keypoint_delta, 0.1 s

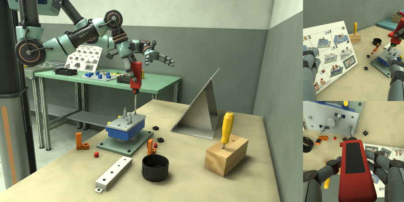R -58 161 889, 39 92 -2, 12 -4 99, 35, tips 0 -26 144, 12 27 146, -12 27 146. L 51 130 1157, 40 31 -86, -91 1 -41, 126, tips 0 75 145, 12 -74 147, -12 -74 147. Base. Camera 418, 1 28 96, 100 -5 0

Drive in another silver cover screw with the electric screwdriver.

R502511500498501514494502485t500528488i500476492m500477493 L502501500500499499500500499t500500500 B500500500
